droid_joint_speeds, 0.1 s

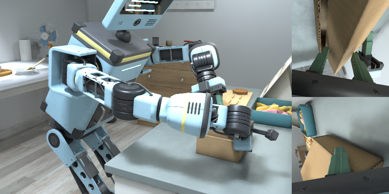R joints 114 29 -87 43 141 -72 -5, 694 -173 64, 6 82 -57, 17 -57 -80, 0. L joints 128 3 -92 80 -99 56 -18, 576 -152 124, 35 -49 -80, 90 -6 43, 49. Torso joints 354. Base. Camera 780 -1100 447, -42 87 -27, 90 44 1

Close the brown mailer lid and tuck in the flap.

[0.00, 0.00, 0.00, 0.00, 0.00, 0.00, 0.00, 0.97, 0.00, 0.07, -0.13, 0.29, -0.45, -0.15, 0.34, 0.56, 0.000, 0.000, 0.000, 0.00]
